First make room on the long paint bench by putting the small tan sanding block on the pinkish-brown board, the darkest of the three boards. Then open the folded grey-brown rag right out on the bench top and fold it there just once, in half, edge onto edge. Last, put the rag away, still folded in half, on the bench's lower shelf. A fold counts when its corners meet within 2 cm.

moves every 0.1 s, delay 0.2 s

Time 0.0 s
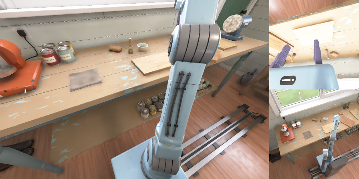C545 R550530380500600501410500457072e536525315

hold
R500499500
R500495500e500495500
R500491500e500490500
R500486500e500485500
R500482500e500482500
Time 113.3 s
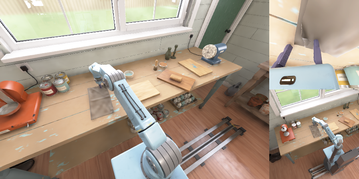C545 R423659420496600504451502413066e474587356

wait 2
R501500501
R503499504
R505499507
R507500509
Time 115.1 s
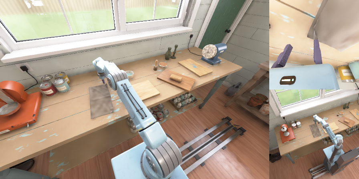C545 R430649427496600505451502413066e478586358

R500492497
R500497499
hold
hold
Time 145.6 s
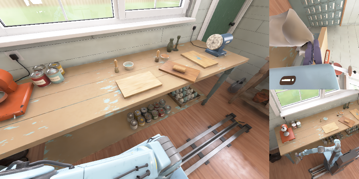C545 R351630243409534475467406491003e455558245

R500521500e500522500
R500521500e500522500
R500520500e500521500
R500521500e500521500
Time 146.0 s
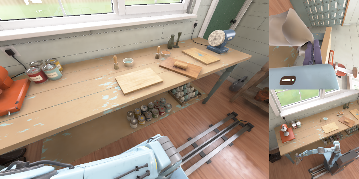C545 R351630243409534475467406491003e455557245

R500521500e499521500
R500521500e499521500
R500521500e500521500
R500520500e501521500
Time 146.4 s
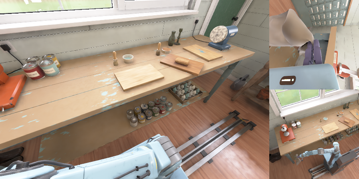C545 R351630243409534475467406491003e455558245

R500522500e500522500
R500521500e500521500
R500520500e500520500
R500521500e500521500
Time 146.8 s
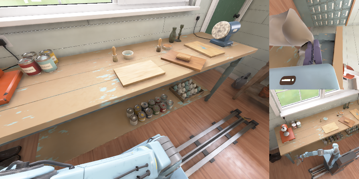C545 R351630243409534475467406491003e455557245

R500520500e500521500
R500521500e500521500
R500521500e500521500
R500520500e500521500
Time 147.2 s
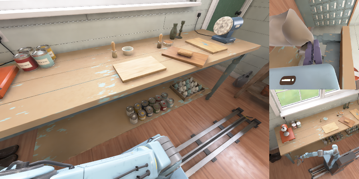C545 R351630243409534475467406491003e455557245

R500521500e500521500
R500522500e500521500
R500521500e500521500
R500520500e500521500
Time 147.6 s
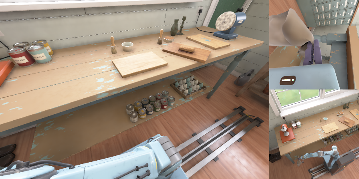C545 R351630243409534475467406491003e455557245

R500521500e500521500
R500521500e500521500
R500520500e500521500
R500521500e500521500
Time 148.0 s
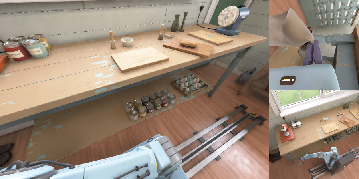C545 R351630243409534475467406491003e455558245

R500521500e500521500
R500520500e500520500
R500517500e501519500
R500514500e503517500
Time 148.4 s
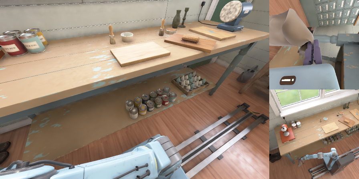C545 R351630243409534475467406491003e455558245

R500510500e502513500
R500507500e501508500
hold
R500502500
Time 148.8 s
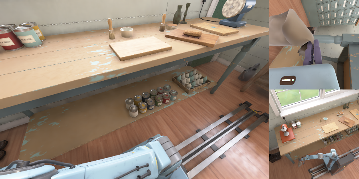C545 R351628243409534475467406491003e456556245

hold
hold
hold
R500501500
R500505500e500505500
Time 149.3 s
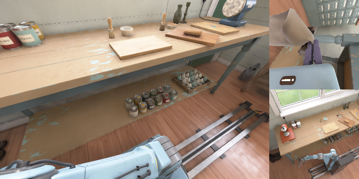C545 R351628243409534475467406491003e456556245

R500511500e500511500
R500519500e500518500
R500524500e499523500
R500527500e498525499
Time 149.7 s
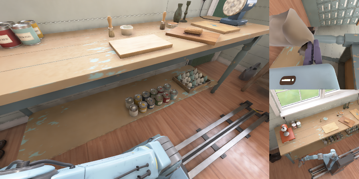C545 R351629243409534475467406491003e455556245

R500525500e498524499
R500521500e499521500
R500519500e500520500
R500520500e500520500
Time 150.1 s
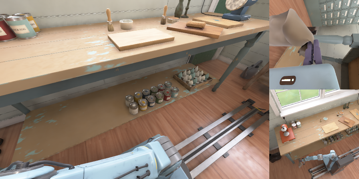C545 R351630243409534475467406491003e455557245

R500520500e500520500
R500520500e500520500
R500518500e501519500
R500514500e503517501
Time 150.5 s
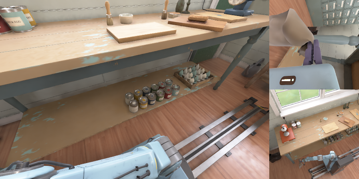C545 R351630243409534475467406491003e455556245

R500506500
hold
hold
hold
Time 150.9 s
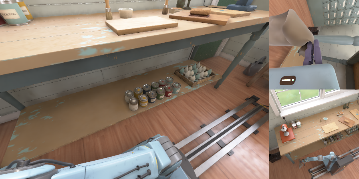C545 R351628243409534475467406491003e456556245

hold
hold
hold
hold
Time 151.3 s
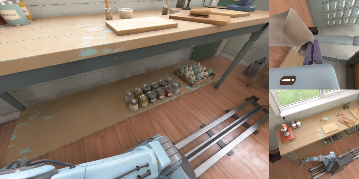C545 R351628243409534475467406491003e456556245

hold
hold
hold
hold
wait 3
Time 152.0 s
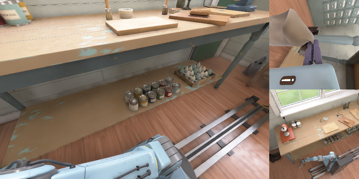C545 R351628243409534475467406491003e456556245

hold
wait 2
Re499499506
R500501500e498496516
Re497494522
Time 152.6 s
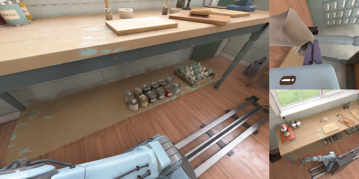C545 R351628243409534475467406491003e455555246

Re496494524
Re496495524
Re497497524
Re497498523
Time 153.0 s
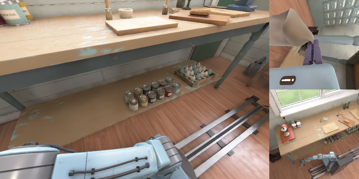C545 R351629243409534475467406491003e454553256

Re497499523
Re496499523
Re496501523
Re496502523
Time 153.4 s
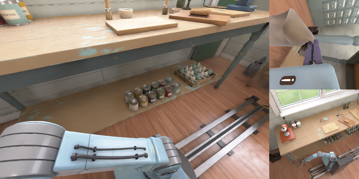C545 R351628243409534475467406491003e453552263

Re496503522
Re496503522
Re496504523
Re496505523
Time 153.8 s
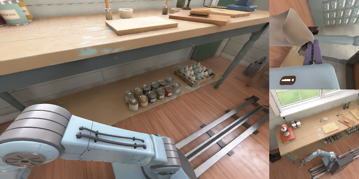C545 R351628243409534475467406491003e452553273

Re496506522
R500500499e496507522
Re496508522
Re496509523
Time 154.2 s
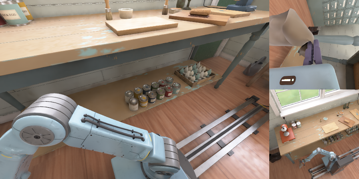C545 R351628243409534475467406491003e449556285

Re496511523
Re496512522
Re496513522
Re496514522
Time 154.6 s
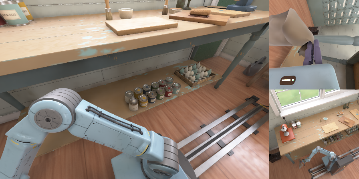C545 R351628243409534475467406490003e448560294

Re496515522
R499500503e496515522
R494500513499500500500
R488500525
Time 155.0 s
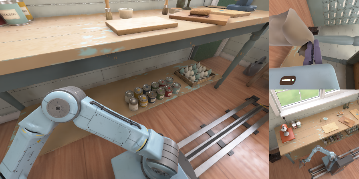C545 R351628243409534475467406490003e447565301

R483501535
R480502542
R479502545
R479501545
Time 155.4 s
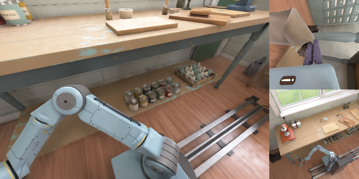C545 R346629253409534475467406491003e447569310

R479501545
R479501545
R478502546
R478502545
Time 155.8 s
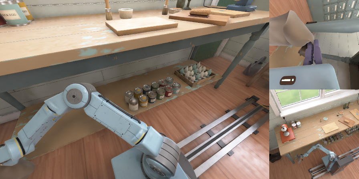C545 R336629275409534475467406491003e448577321

R479501544
R479501545
R479501545
R480502544
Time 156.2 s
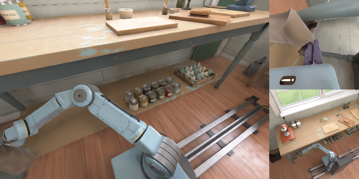C545 R326630294409534475467406491003e447587327

R481505543500500499500
R486512537501499497500
R496522526503498491500
R506529516504498486500
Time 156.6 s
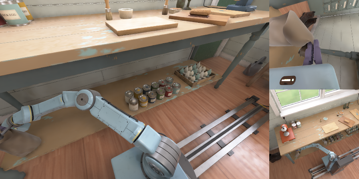C545 R319631311410535475466406491003e444596328

R511530510505498485500
R513532509505498485500
R514533509505498486500
R514532508505498487500
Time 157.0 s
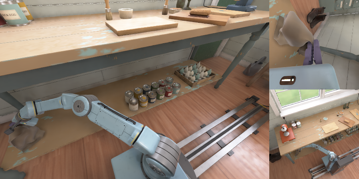C545 R320642320418551474451414485003e441600324

R515532509505498487500
R515532509504498486500
R517532510505498486500
R518530510505498486500
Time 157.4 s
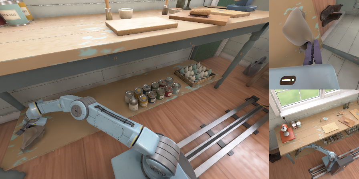C545 R326656323430568476436427478003e439602322

R520526511505498486500
R523527513506498485500
R525524514506498484500
R525524513506498484500
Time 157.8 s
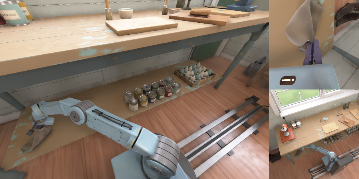C545 R334669328447582480423443471003e438607319

R526521514506498485500
R528518515507498484500
R531513517507498484500
R532509517507498484500
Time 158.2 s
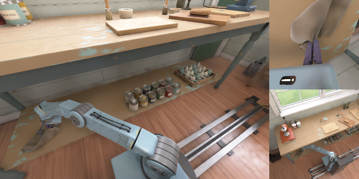C545 R344679334468594487413465464003e437611318

R532506517507497485500
R532506515506497485500
R532504516506498487500
R532503516506499488500
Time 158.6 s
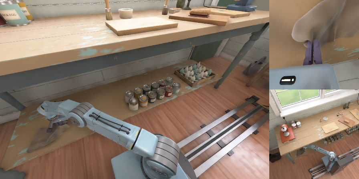C545 R359684342493600497409492458003e437609318

R532502515505500489500e505486506
R532502515505500489500
R532501516505500489500
R531501516505500490500
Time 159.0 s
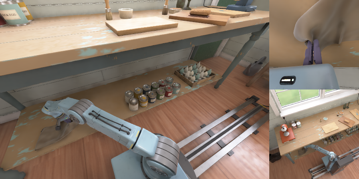C545 R371685348508600504410509458003e438604320

R530503515504500490500
R524505511504500491500
R513512506
R502519500
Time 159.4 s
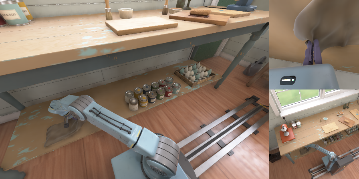C545 R385686355523597511412525459003e440599321

R496521498
R494518497499500503500
R495515498496500508500
R496512499494500511500
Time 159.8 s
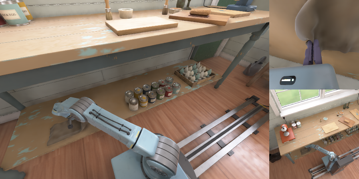C545 R387693356527595513414530459003e438604321

R500509500494500512500
R506507502495500511500
R511504505496500509500
R513503506496500507500
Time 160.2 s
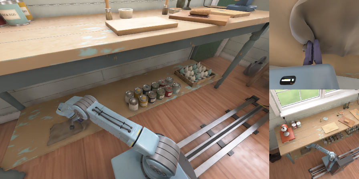C545 R386699356511599506410513458003e443601328

R513502506497500506500
R511501505498500505500
R506501503
hold
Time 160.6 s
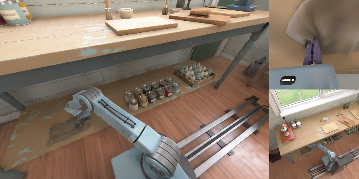C545 R392700358501600501410501457003e449596334

hold
hold
R500500500500500500515
hold
hold
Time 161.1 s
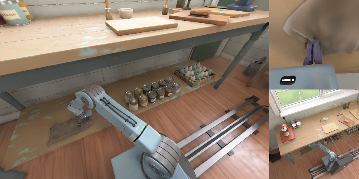C545 R393700359500600500410500457003e449596335

hold
R500500500500500500517
hold
hold
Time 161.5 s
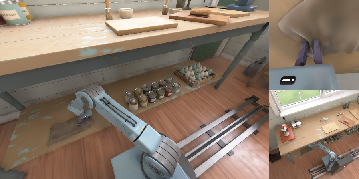C545 R393700359500600500410500457018e449595335

hold
R500500500500500500512
R500499500
R500496500
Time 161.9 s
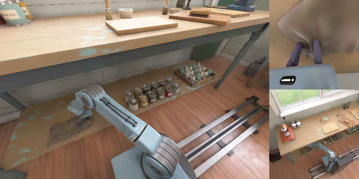C545 R393700359500600500410500457035e449595335

R500487500
R500479498
R498476490
R496478478
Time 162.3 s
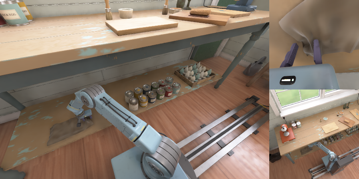C545 R393697358500600500410500457047e450591334

R493486464
R491493453
R491497448
R491496447e490489473
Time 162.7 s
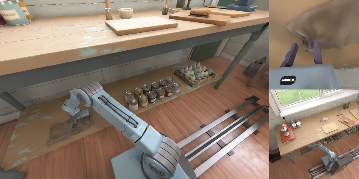C545 R391689349499600500410500457047e449585329

R492495447
R494493447
R499491448
R502488448
